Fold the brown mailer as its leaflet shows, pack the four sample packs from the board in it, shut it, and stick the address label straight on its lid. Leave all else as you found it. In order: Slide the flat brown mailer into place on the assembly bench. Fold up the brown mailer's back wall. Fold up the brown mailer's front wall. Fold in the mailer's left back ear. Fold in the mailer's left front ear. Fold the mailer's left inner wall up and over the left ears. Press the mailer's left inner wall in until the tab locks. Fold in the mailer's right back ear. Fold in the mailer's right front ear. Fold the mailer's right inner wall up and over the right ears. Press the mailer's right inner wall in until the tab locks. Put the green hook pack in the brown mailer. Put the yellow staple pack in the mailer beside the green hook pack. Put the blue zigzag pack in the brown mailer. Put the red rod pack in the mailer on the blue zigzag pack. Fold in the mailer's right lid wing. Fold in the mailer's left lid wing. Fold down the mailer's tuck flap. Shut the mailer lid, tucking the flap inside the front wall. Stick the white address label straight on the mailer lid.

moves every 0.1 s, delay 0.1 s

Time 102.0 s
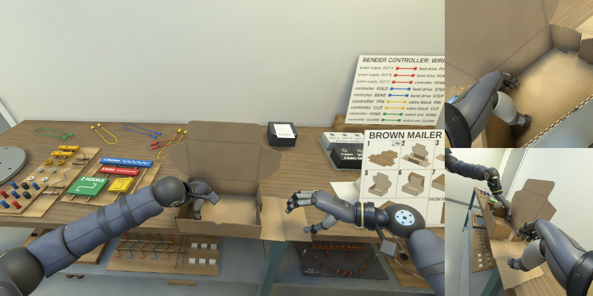C538 R562632329440579513436444552056t515512625i521582626m504582625r488582622l473584609e615619236 L487643349511599498473501404076t515499624i521408625m504407625r488407622l473406607e405606287

R521515502500495504500
R506506502
hold
hold
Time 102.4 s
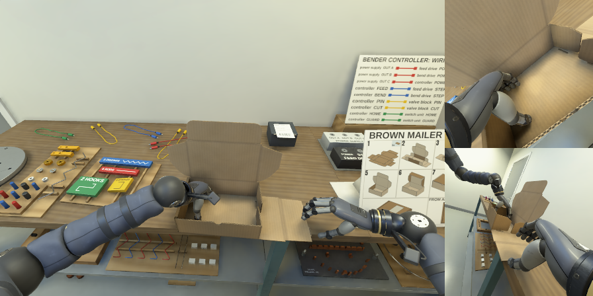C538 R568636329437577510436441549056t515512625i521582626m504582625r488582622l473584609e614620237 L487643349511599498473501404076t515499624i521408625m504407625r488407622l473406607e405606287

hold
Lm500498503
R500512502500499500500
R501530503500498500500
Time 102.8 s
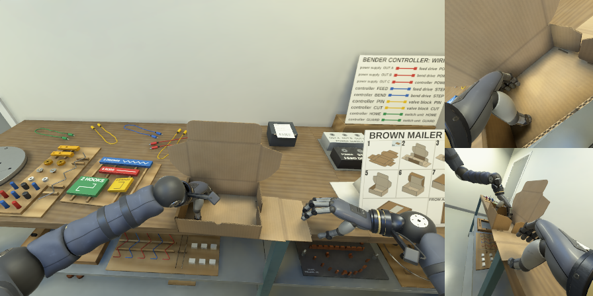C538 R568639329437577510435441548056t515512625i521582626m504582625r488582622l473584609e613620238 L487643350511599498473501404076t515499624i521408625m504407626r488407622l473406607e405606287

R491531504499498500500
R473516505
R470497506499500499500
R484480506497501499500
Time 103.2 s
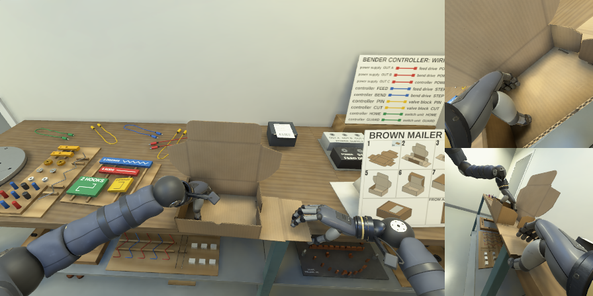C538 R559643330437578508435442549057t515511625i521582626m504582625r488582622l473584609e609624240 L487643350511599498473501404076t515499624i521408625m504408626r488407622l473406607e405606287

R495473510493503500500t500501500
R496475516491505500500 Lm499497501
R495479520490506499500
R493481523489507499500t499502500 Lm500498501
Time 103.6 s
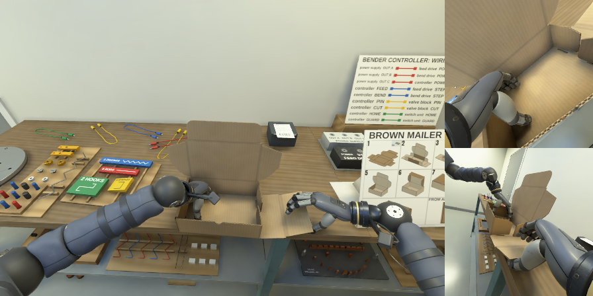C538 R557633335438578502438449559057t515510625i521582626m504582625r488582622l473584609e612620246 L487643350511599498473501404077t515499624i521408625m504406625r488407622l473406607e405606287

R494486519491506499500
R497494510t499503500 Lm500500502
R499500503499500500500
R500502501 Lm500500502
